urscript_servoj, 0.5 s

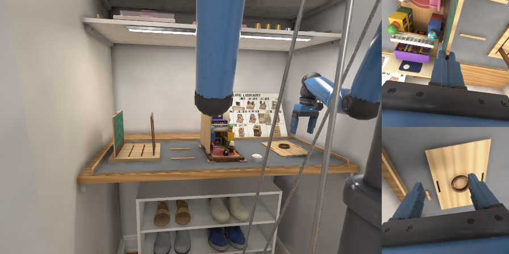R joints 14 14 94 1 -103 -14, 522 -321 119, 8 0 -100, 0 100 0, 76. L joints -12 17 106 -3 -108 10, 557 124 215, 26 0 -97, 2 100 0, 4. Torso joints 841. Base. Camera -286 322 328, 96 -15 -22, -15 -99 2
servoj([0.2437, 0.2398, 1.6382, 0.0208, -1.7973, -0.2413]) # right
rq_move(49) # right
servoj([-0.2140, 0.2990, 1.8468, -0.0549, -1.8899, 0.1743]) # left
rq_move(243) # left
set_torso([0.841])
set_base([0.000, 0.000, 0.0000])

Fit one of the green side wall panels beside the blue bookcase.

rq_move(51) # right
servoj([-0.2393, 0.3015, 1.8389, -0.0529, -1.8864, 0.2010]) # left
rq_move(250) # left
